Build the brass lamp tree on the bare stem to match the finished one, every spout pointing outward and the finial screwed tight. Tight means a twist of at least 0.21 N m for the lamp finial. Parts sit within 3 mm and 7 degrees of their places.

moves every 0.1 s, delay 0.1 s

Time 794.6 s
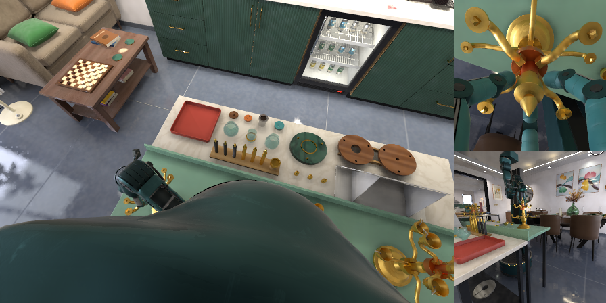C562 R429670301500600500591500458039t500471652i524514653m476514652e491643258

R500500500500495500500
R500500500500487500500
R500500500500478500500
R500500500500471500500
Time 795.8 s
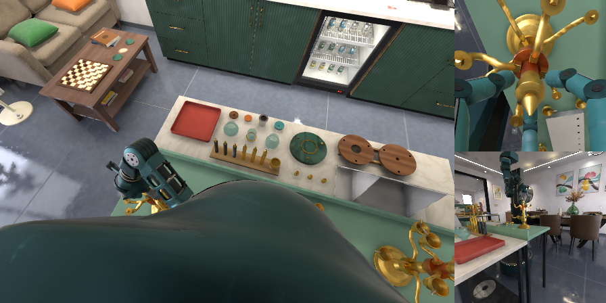C562 R429670301500600500585500553040t500471652i524514653m475514653e485641267

hold
hold
Rt500502501i497498500m503498500
Rt500504501i495497500m505497500
Rt500504500
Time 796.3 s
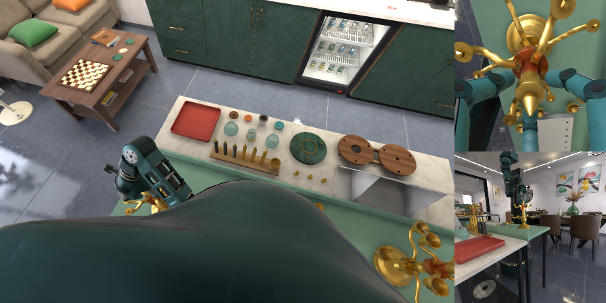C562 R429670301500600500581500559039t500472652i524514653m475514653e484640268

Rt500506500i495497500m505497500
Rt500506500i499499500m505497500
Rt500501500m505497500
Rt500504498i494496497m505497498
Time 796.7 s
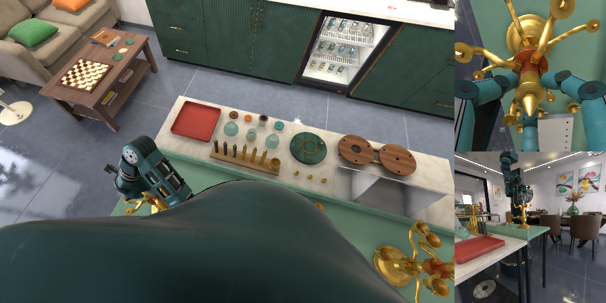C562 R429670301500600500581500559029t500477653i520512653m481511653e484640268

R500500500t500510495i486492493m511494493
R500500500500501500500t500513494i482490491m515492491
R500499500500507500500m514492492
R500499500500514500500i484491492
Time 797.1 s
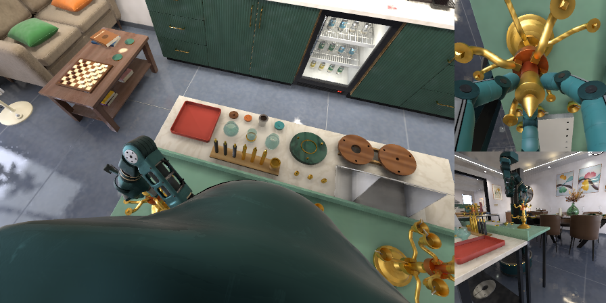C562 R429670301500600500581500558026t500478652i519511652m482510652e484640268

R500499500500521500500
R500499500500525500500
R500499500500528500500
R500499500500529500500
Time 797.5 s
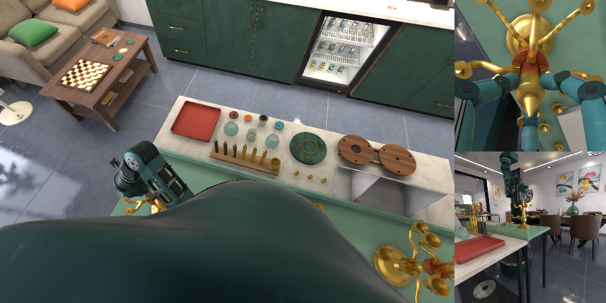C562 R429670301500600500595500531026t500478652i519511652m482510652e486642265

R500499500500530500500
R500499500500530500500
R501499500501529500500
R501499500501526500500
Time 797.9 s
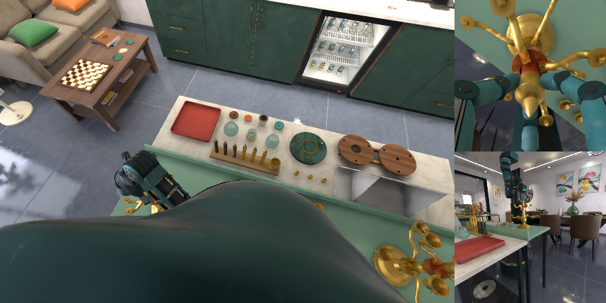C562 R429670301500600499599500489026t500478652i519511652m482510652e489643261

R501499500501523500500
R501499500500519500500t500513495i484490492m515492492
R501499500500511500500i484490492
Rt500514494i483489491m516491491
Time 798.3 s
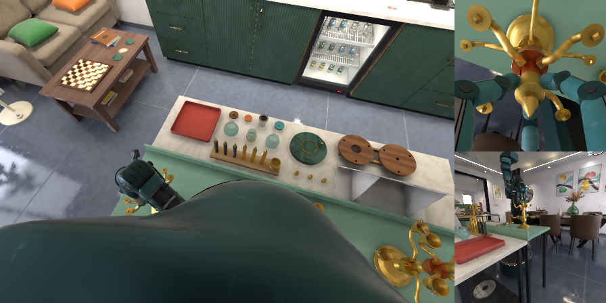C562 R429670301500600500591500458026t500478652i519511652m482510652e491643258

Rt500515494i482489491m517490491
hold
Rt500512495i485491493m514492493
Rt500504499i495497498m505497498
Rt500499500i501500500m499500500
Rt500499500i501501500m499501500
Rt500498499i501501499m499501499
Rt500498499i502501499m498501499
Rt500495500i505503500m495503500
